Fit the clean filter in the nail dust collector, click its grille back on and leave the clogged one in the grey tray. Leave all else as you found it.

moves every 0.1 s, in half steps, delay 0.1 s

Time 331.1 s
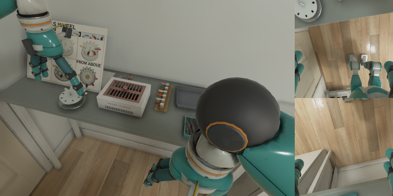C542 R522588276500600500410500544126t500425646i512574647m488574647e574565235 L442571340500600500590500456126t500575645i512426647m488426647e380548316

hold
B504500501
B513499505
B525499510
B537498514
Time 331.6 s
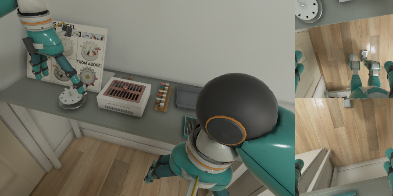C542 R523588280500600500410500544126t500425646i512574647m488574647e574565237 L442571342500600500590500456126t500575645i512426647m488426647e381548317

B548498517
B556498521
B561498523
B564498524
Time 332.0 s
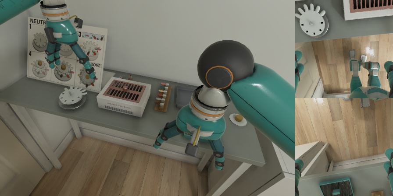C542 R529588303500600500408500538126t500425646i512574647m488574647e582565261 L444571361500600500592500461126t500575645i512426647m488426647e384548331

B564498524
B561498523
B556498521
B548498518
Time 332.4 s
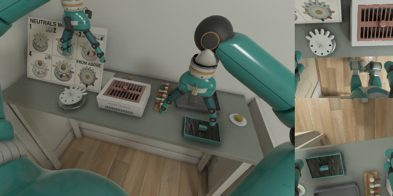C542 R534588334500600500405500532126t500425646i512574647m488574647e590565296 L446571386500600500595500468126t500575645i512426647m488426647e388548351

B538498514
B526499510
B514499506
hold
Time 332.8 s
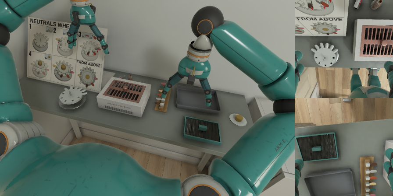C542 R536588351500600500404500528126t500425646i512574647m488574647e594565317 L446572399500600500596500472126t500575645i512426647m488426647e389548364

hold
hold
hold
hold
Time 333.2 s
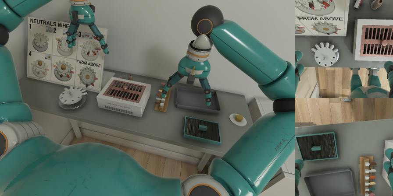C542 R536588350500600500404500528126t500425646i512574647m488574647e594565318 L445571398500600500596500472126t500575645i512426647m488426647e389548364

hold
hold
L501500499t500496500i500504500m500504500
L506502497t500488500i500512500m500512500
L511504498t500488500i500512500m500512500
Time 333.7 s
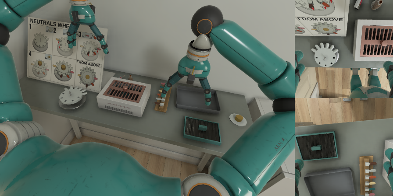C542 R536588351500600500404500528126t500425646i512574647m488574647e594565319 L446571399500600500596500472126t500572646i512429647m488429647e389548364

L516506497t500490500i500511500m500511500
L520508495t500493500i500511500m500511500
L524508491500498500500t500495500i500511500m500511500
L529510490t500495500i500511500m500511500
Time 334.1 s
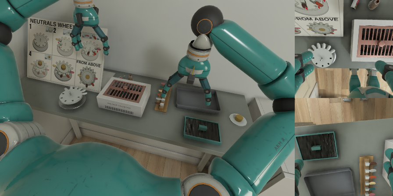C542 R536588351500600500404500528126t500425646i512574647m488574647e594565319 L449573398500600500596500472097t500559646i512445647m488445647e391548365

L532510490t500494500i500511500m500511500
L534510490t500492500i500511500m500511500
L539510489t500491500i500511500m500511500
L540512488t500491500i500512500m500512500
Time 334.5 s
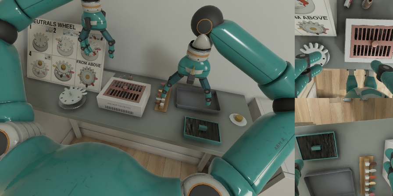C542 R536588351500600500404500528126t500425646i512574647m488574647e594565319 L457575395500600500596500473076t500551646i512458647m488458647e395547366

L540514488t500491500i500505500m500505500
L543516488500498500500t500491500i500505500m500505500e524492503
L543518488t500491500i500504500m500504500
L543520488t500499499i500503499m500503499
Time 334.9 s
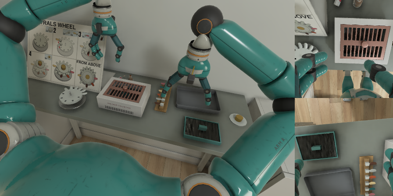C542 R536588351500600500404500528126t500425646i512574647m488574647e594565319 L466578393500600500596500474057t500540646i512466647m488466647e400546368

L542524486t500491498i500509498m500509498
L540526488t500497500i500501500m500501500
L537528491499498499500t500490498i500506499m500506499
L530532492t500499501i500497501m500497501
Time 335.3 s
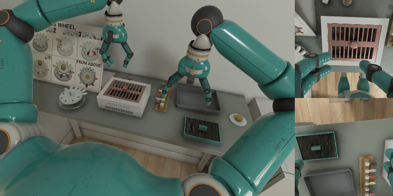C542 R536588351500600500404500528126t500425646i512574647m488574647e594565319 L475583390499600500596500474045t500533645i512472646m488472646e406546369

L526538493e512520516
L517540495t500502501e506522516
L511540498e499518511
L504536499501498499500
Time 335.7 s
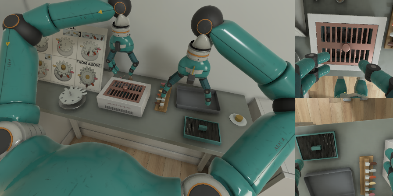C542 R536588351500600500404500528126t500425646i512574647m488574647e594565319 L480591389500600499597500474045t500532646i512470647m488470647e409549372

L504536499
L503532500
L503528500
L501522499
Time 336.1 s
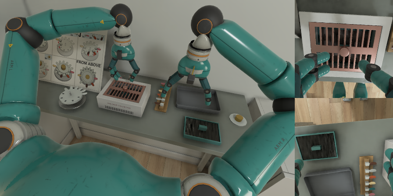C542 R536588351500600500404500528126t500425646i512574647m488574647e594565319 L480599389500600500597500475046t500532646i512470647m488470647e408552374

L503518497
L501512499500498500500
L500508500
L500504500
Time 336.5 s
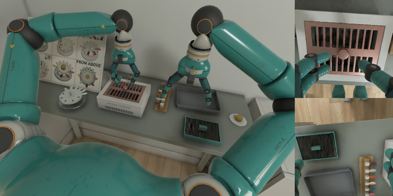C542 R536588351500600500404500528126t500425646i512574647m488574647e594565319 L481602388500600500597500476046t500532646i512470647m488470647e408554375

L500502500
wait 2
L500502500t500499500i500501500m500501500
L499504501t500493499i500505499m500505499
L499510501t500496500i500504500m500504500
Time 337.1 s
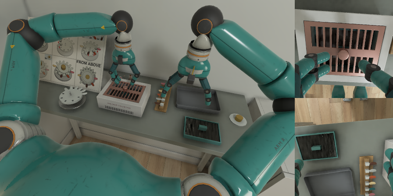C542 R536588351500600500404500528126t500425646i512574647m488574647e594565319 L481603388500600500597500476045t500532646i512470647m488470647e408554375

L500514503t500494499i500505499m500505499
L500518503t500487497i500511498m500511498
L499520501t500500501i500501500m500501500
L499520501499500501500t500504501i500497501m500497501
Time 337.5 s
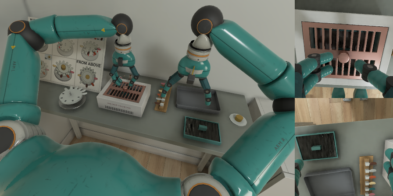C542 R536588351500600500404500528126t500425646i512574647m488574647e594565319 L481606389500600500597500476030t500523644i512477646m488477646e407555375

L500520503
L501518501
L500516500i500499500m500499500
L499512501
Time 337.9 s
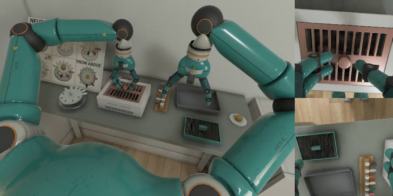C542 R536588351500600500404500528126t500425646i512574647m488574647e594565319 L481610389500600499597500476036t500527645i512474647m488474647e407557376

L499508501
hold
hold
Lt500496500i500504500m500504500
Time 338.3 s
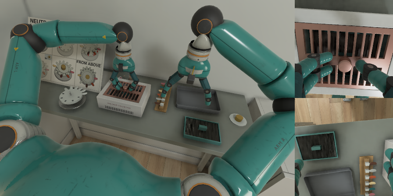C542 R536588351500600500404500528126t500425646i512574647m488574647e594565319 L480612389500600499597500476036t500527645i512474647m488474647e407558377

Lt500495500i500505500m500505500
Lt500495500i500505500m500505500
Lt500495500i500505500m500505500
Lt500495500i500505500m500505500
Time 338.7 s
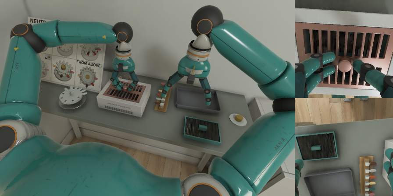C542 R536588351500600500404500528126t500425646i512574647m488574647e594565319 L480612389500600499597500476026t500522645i512479647m488479647e407558377

Lt500495500i500505500m500505500
Lt500501500i500505500m500505500
Lt500501500i500505500m500505500
Li500505500m500505500
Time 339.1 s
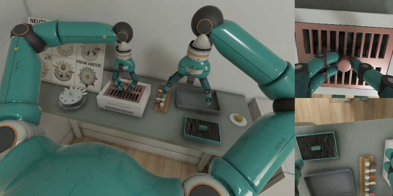C542 R536588351500600500404500528126t500425646i512574647m488574647e594565319 L481612389500600499597500476019t500520646i512485647m488485647e407558377

Li500505500m500505500
Li500505500m500505500
Li500505500m500500499
Lt500494498i500503498m500504498
Lt500486495i500508496m500510496
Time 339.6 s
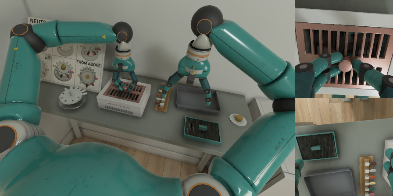C542 R536588351500600500404500528126t500425646i512574647m488574647e594565319 L480612389500600499597500476015t500521646i512490647m488488647e407558377

Lt500483493i500511494m500513495
Li500511495
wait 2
Lt500485494
L501498501
L501496501
L500492500
L500488500t500483493i500512495m500514494
L500486500t500481492i500514494m500516493
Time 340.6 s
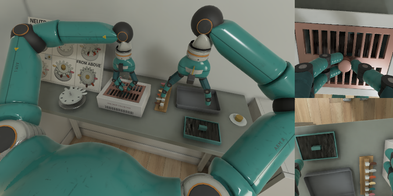C542 R536588351500600500404500528126t500425646i512574647m488574647e594565319 L481612389500600499597500476012t500518645i512490646m488489646e407558377

L500490500t500485494i500511495m500513495
L500490500
L500488500t500482492i500513494m500515493
L500488500t500480491i500514493m500517492
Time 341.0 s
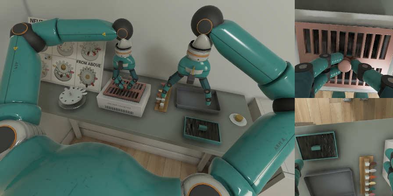C542 R536588351500600500404500528126t500425646i512574647m488574647e594565319 L481609389500600499597500476011t500518645i512491646m488489646e407557376

L500488500t500479491i500515493m500518492
L500490500
L500492500
L500494500
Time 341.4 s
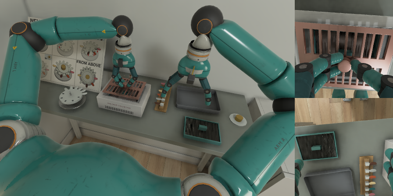C542 R536588351500600500404500528126t500425646i512574647m488574647e594565319 L481606390500600499597500476011t500518645i512491646m488489646e408556376

L500496500e502492496
hold
hold
R499500501500494500500t500502500i500498500m500498500 L497494500
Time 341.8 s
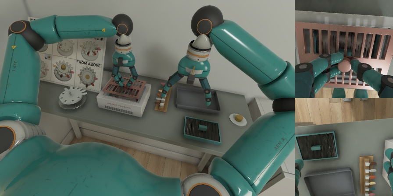C542 R536588351500600500404500528126t500425646i512574647m488574647e594565319 L481606390500600499597500476011t500518645i512491646m488489646e408555375

R494500503500488500500t500511500i500489500m500489500e499494499 L497488500
R490502507500484500500t500512500i500488500m500488500e494484497 L494480500
R485502511500482500500t500510499i500490499m500490499e489478499 L489472499
R481502515500480500500t500507499i500490499m500490499e489482502 L478470496
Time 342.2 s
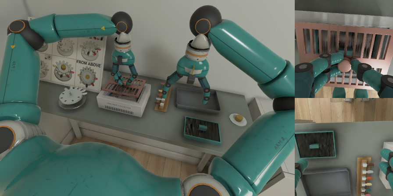C542 R535588351500600500402500521112t500435646i512564647m488564647e593564318 L480603389500600499597500476011t500518645i512491646m488489646e407554375

R477502516500478500500t500506500i500489500m500489500e485484508 L465474494
R474502519500476500500t500506500i500488500m500488500e481480509 L451480491
R472502520500476500500t500506500i500488500m500488500 L442484490
R469504523500474500500t500508500i500488500m500488500 L435490488
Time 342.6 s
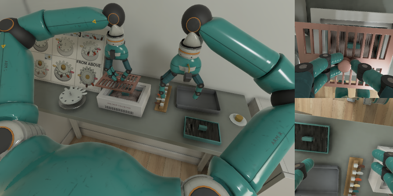C542 R530589355500600500400500504090t500443646i512551647m488551647e590559320 L473598388500600500597500476011t500518645i512491646m488489646e401553372

R466506525501472501500t500508500i500488500m500488500 L430494488
R462504526501472501500t500509500i500488500m500488500 L427496485
R460504528500472500500t500509500i500488500m500488500 L426496484
R459506529500472500500t500509500i500495500m500495500e465492527 L424498485
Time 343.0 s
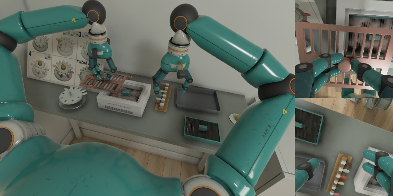C542 R523590360500600500401500484066t500452646i512536647m488536647e584560327 L458596385500600500597500476011t500518645i512491646m488489646e387555368

R457506530500470500500t500510500i500495500m500495500e464482519 L426500486
R457506530501470499500t500512500i500496500m500496500e461488522 L427500485e442528472
R455508530501470499500t500504500i500499500m500499500e459500529 L428500487e446530470
R454508533501468501500t500505499i500494499m500494499e457506530 L433500488e451524466
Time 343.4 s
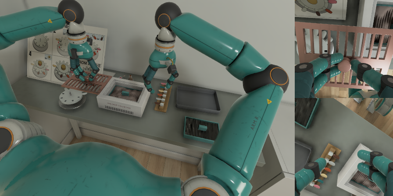C542 R514591366500600500407500463047t500465646i512529647m488529647e575558332 L442596382500600500597500476011t500518645i512491646m488489646e374560362

R454510533501468501500t500504500i500499500m500499500 L437500487e458522468
R456512532500470500500t500506499i500496499m500496499 L444500489e462524473
R456512529500470500500t500513497i500491498m500491498 L448500493
R456514529500470500500t500501500i500501500m500501500 L456500494
